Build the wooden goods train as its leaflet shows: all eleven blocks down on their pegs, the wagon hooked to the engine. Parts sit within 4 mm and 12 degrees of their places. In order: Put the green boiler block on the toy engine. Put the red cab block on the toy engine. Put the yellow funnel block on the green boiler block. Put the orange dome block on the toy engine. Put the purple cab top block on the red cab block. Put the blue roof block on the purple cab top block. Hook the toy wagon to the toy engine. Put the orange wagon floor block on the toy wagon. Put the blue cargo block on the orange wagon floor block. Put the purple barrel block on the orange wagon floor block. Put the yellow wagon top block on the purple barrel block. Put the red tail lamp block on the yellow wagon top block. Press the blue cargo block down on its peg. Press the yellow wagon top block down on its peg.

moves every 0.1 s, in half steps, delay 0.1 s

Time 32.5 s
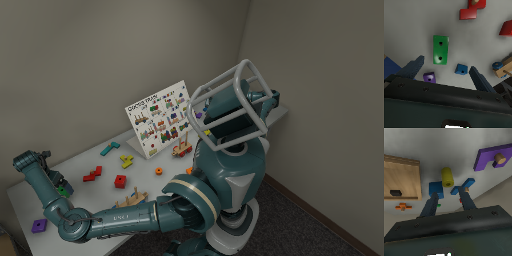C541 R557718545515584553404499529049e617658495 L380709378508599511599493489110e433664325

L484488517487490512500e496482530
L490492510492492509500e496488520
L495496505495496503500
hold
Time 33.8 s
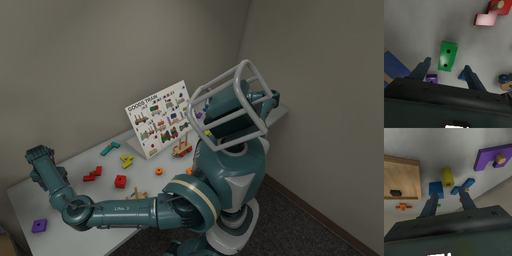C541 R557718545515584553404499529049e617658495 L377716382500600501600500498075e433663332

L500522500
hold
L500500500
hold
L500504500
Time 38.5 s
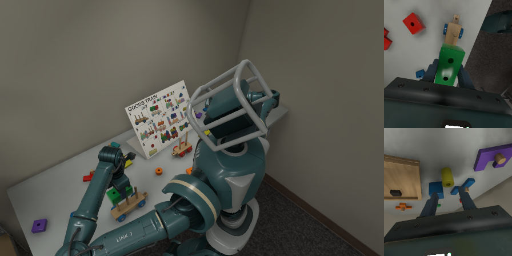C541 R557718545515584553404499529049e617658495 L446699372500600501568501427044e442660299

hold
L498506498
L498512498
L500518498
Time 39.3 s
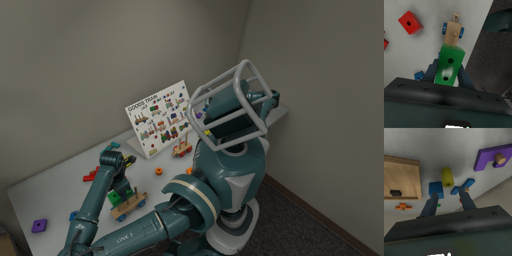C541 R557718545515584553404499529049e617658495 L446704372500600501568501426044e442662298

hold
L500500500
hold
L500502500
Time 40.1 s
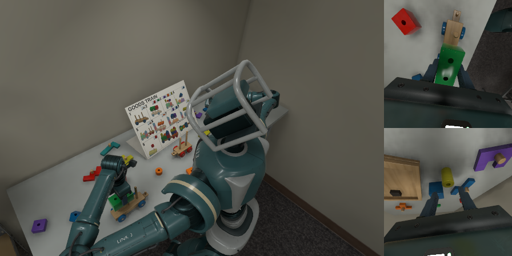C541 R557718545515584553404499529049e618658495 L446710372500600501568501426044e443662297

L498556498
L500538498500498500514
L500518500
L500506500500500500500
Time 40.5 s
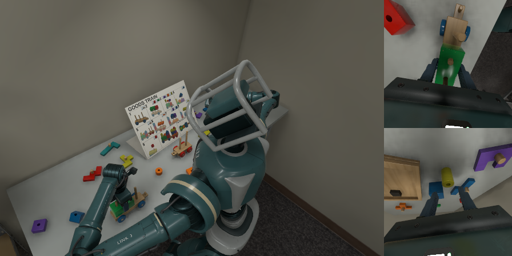C541 R557718545515584553404499529049e618658495 L445720371500600501568501427054e444666296

hold
hold
hold
L502478502
L501454504500502500504
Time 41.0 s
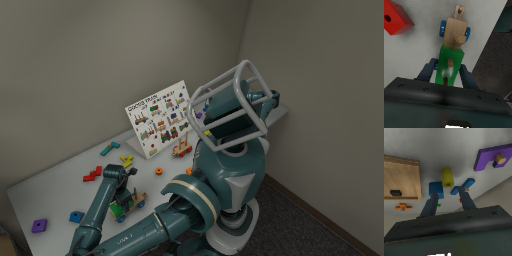C541 R557718545515584553404499529049e618658495 L445721371500600501568501427058e444666296

L497438512500512500500
L493438523500522500500
L486448544500530500500
L481462561500536500500
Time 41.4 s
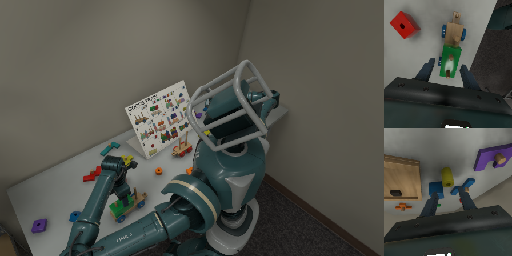C541 R557718545515584553404499529049e618658495 L445710374500600501562501422062e442663299

L479478571500538500500
L478490573500538500503e474494574
L478504573500538500500
L476514573500538502500
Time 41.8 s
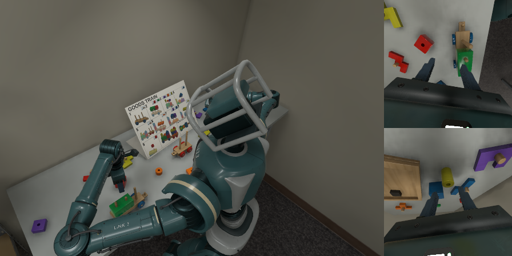C541 R557718545515584553404499529049e618658495 L441704388501600501539501408065e436663314

L477528569500538502500
L481538559502538500500
L486552546502536500500
L491558531502532500500
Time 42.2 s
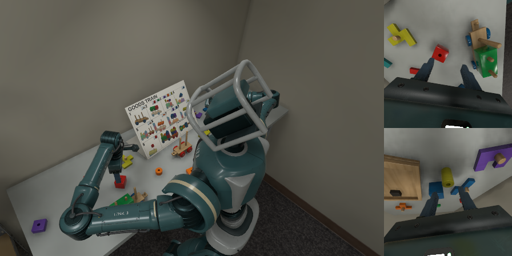C541 R557718545515584553404499529049e617658495 L436709402501600500513500401065e433665327

L495552515500526500500
L496538507500518500500
L499520504
L500506502
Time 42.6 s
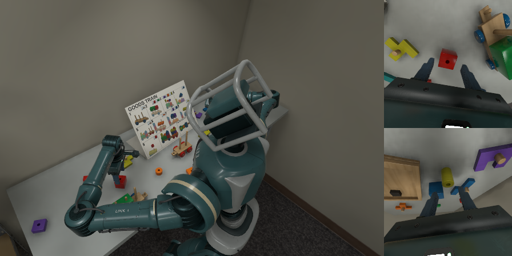C541 R557718545515584553404499529049e617658495 L435720407501600500493500400065e434669331

hold
hold
L498520498
L497540497500502500500
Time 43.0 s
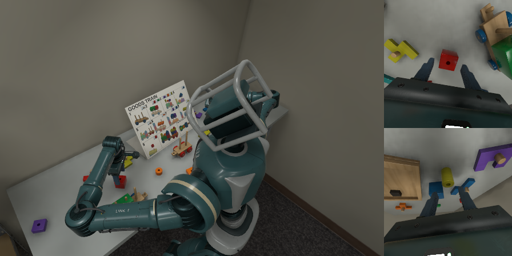C541 R557718545515584553404499529049e617658495 L435721407501600501493501400065e434669331

L497548497
L496540499
L500526500
hold
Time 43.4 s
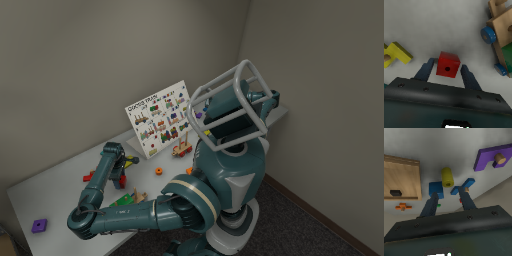C541 R557718545515584553404499529049e618658495 L434730407501600500492500400065e434673331

hold
L500498500500500500470
hold
hold
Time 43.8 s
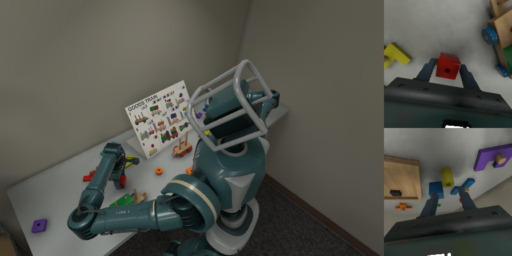C541 R557718545515584553404499529049e618658495 L434730407501600500492500400055e434673331

hold
hold
hold
L500498500
L500480500
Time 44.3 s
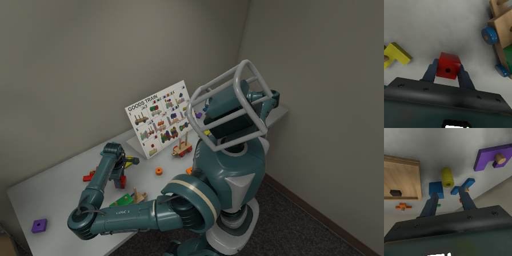C541 R557718545515584553404499529049e618658495 L434730407501600500492500400044e434673331

L500458500
L502450500
L502456500
L502474502500500500500
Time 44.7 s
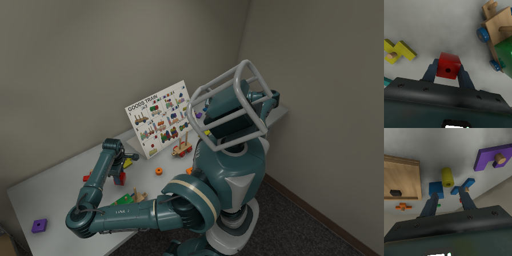C541 R557718545515584553404499529049e617658495 L435722407501600500492500400044e434670331

L500490502
hold
hold
L500484500500492500500
L500466498500484500500
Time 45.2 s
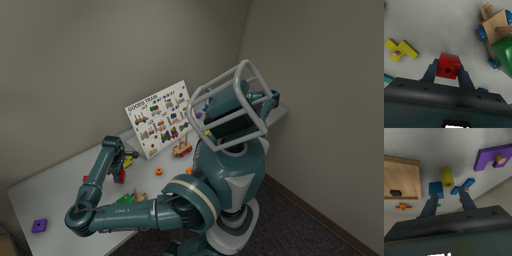C541 R557718545515584553404499529049e617658495 L435720407501600501492501400044e434669331

L506450491500474500500
L514442483500466500500
L524438472500462500500
L532442464500460500500
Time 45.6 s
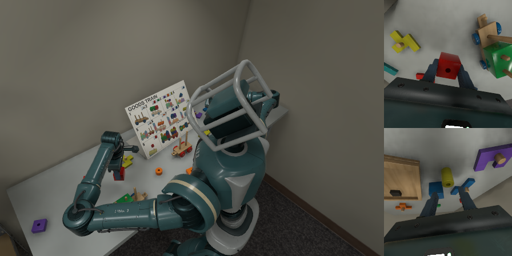C541 R557718545515584553404499529049e617658495 L436711405501600501509501400044e433666330

L540450457500460500500
L545456452500460500500
L550464449498460498500
L552470450498460498500
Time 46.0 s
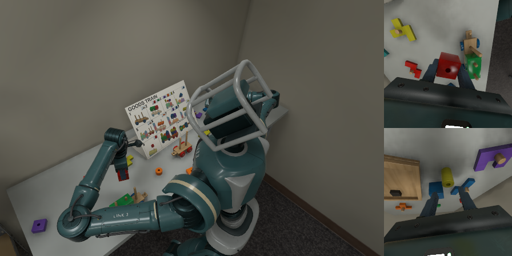C541 R557718545515584553404499529049e617658495 L443700396500600501537502407044e433662323

L552478450498460500500
L547486453500464500500
L537500463500472498500
L525508477500480498500
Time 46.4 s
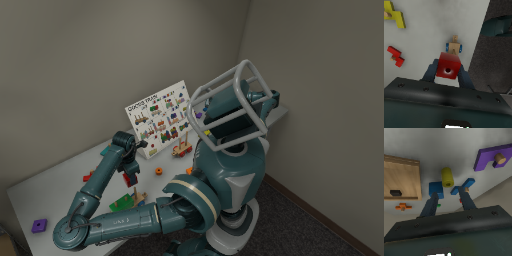C541 R557718545515584553404499529049e618658495 L454695386499600501561501421044e435659315

L512508490498490500500
L505504497
L500502500500500500500
L500500500
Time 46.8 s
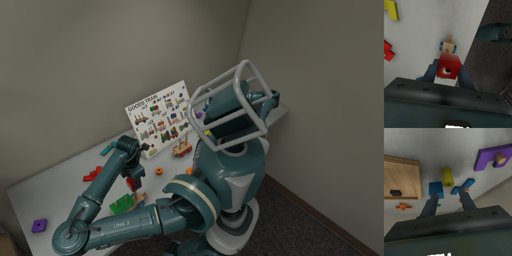C541 R557718545515584553404499529049e618658495 L457696382500600501568501427044e436660313

L500500500
L499506504
L499514506
L499518506
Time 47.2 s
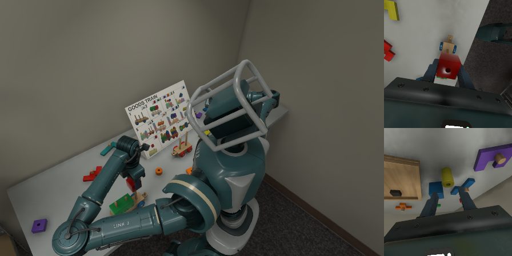C541 R557718545515584553404499529049e618658495 L457697383500600501568501427044e436660313

L500520502
L498520500500498500500
L498516498
L498510498
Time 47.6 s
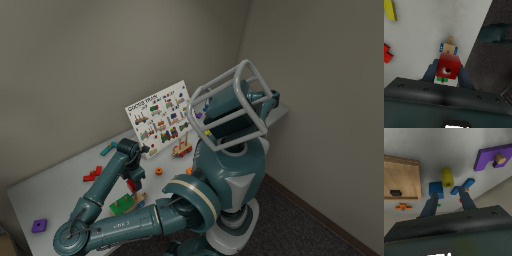C541 R557718545515584553404499529049e618658495 L457701383500600501569501427044e436662313

hold
L500500500
hold
L500502500
L500514500e501498496
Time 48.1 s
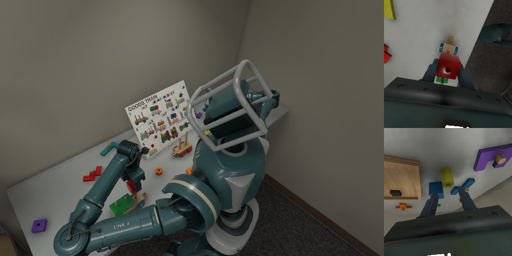C541 R557718545515584553404499529049e618658495 L457702383500600501569501428044e436663312

L500530500
L500544500
L502556500
L502558500
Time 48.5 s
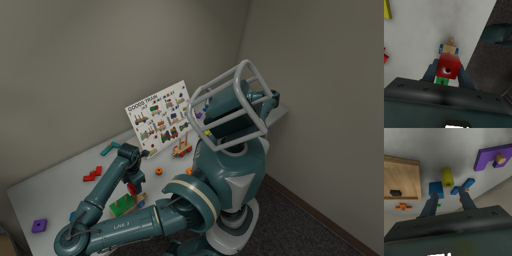C541 R557718545515584553404499529049e618658495 L457708383500600501569501428044e436664312

L502554498
L500542500
L500530500500500500514
L500516502
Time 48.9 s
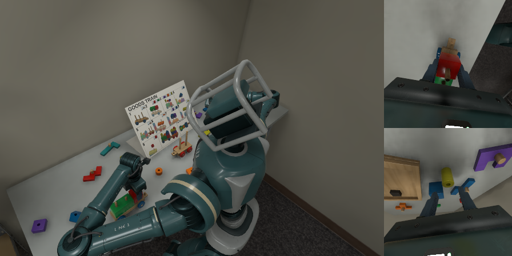C541 R557718545515584553404499529049e618658495 L457719383500600501569501428044e438669311

hold
hold
hold
hold
R496512501 L500478500
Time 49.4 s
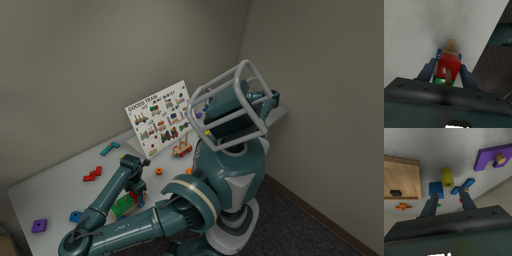C541 R557718545515584553404499529049e618658495 L457721383500600501569501428058e438670311

R493526503 L498454500
R495536503 L491426502
R502540502 L482410506500502500503
R502536502 L460408514
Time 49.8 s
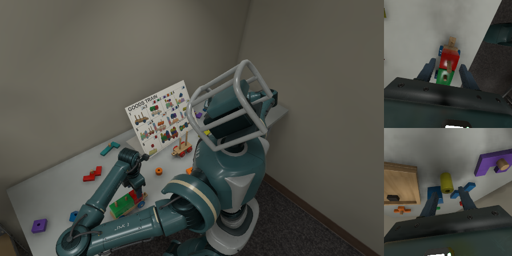C541 R556723545515584552404499529049e616658496 L456710383500600501569501428058e437666311

R502528502500500500470 L438422523500502500495
R500516502 L413450532500502500500
R500506500 L400478538e491486531
L395504541500502500500e492494537
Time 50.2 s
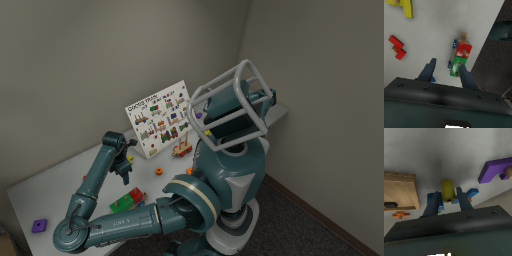C541 R556728546515584553404499529036e614657497 L442696389500600501568501426056e435660315

Re500500500 L393522540
L398532535500502502500
L405536531500502502500
L429532524
